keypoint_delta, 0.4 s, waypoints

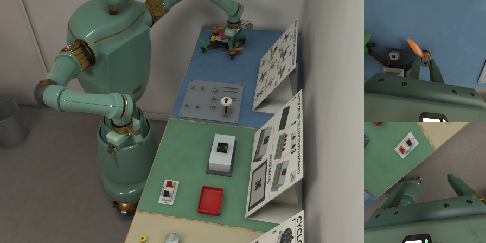R -224 939 857, 0 100 0, -60 0 -80, 110. L 216 1078 1715, 0 100 0, -54 0 -84, 22. Base. Camera 2006, -3 68 73, 100 4 0

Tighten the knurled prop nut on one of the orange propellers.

R500500500 L500500499495499512506499491 B500500500
